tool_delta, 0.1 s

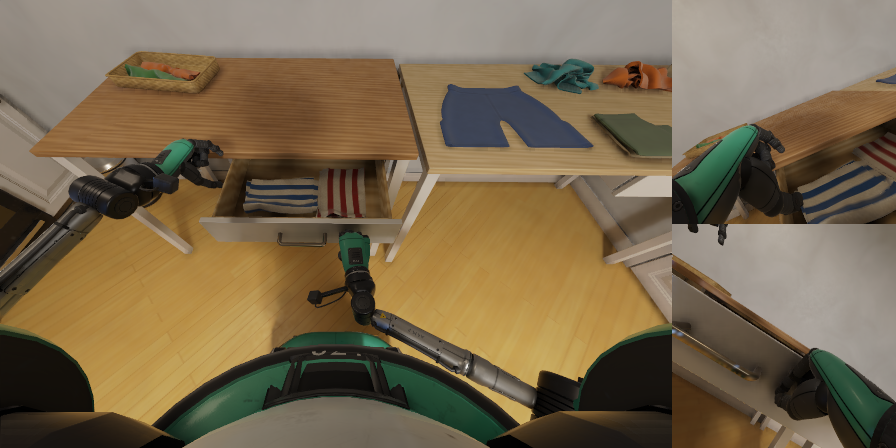R 18 567 301, -12 74 66, -1 -67 75, 0, tips 14 40 124, 18 49 125, 7 43 65, -10 40 58, -21 40 53. L -285 388 398, 34 83 44, 1 47 -88, 42, tips 15 -8 124, 15 -86 126, 6 -44 74, -10 -40 66, -22 -40 59. Base. Head 0 52. Camera 1295, 0 85 53, 100 0 0

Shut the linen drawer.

R498516516496501500500t503518493i502484493m500501499r500501498l500501498 L500500500500500500501t500500500i500500500m500500500r500500499l501500500 B500500500 E500500
